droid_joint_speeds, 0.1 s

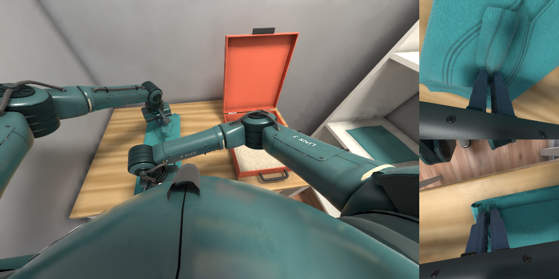R joints 65 -8 -97 91 -114 94 -79, 287 105 27, 0 -12 -99, 0 99 -12, 6. L joints 85 19 -113 62 83 -63 68, 604 167 33, 20 12 -97, -34 94 5, 8. Torso joints 415. Base. Camera 103 -9 534, 60 -8 -80, -13 -99 0

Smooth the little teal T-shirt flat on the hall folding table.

[-0.06, 0.09, 0.10, 0.04, -0.06, -0.29, -0.10, 0.78, 0.24, 0.05, -0.43, 0.24, 0.07, 0.06, 0.27, 0.77, -0.010, 0.000, 0.000, 0.00]
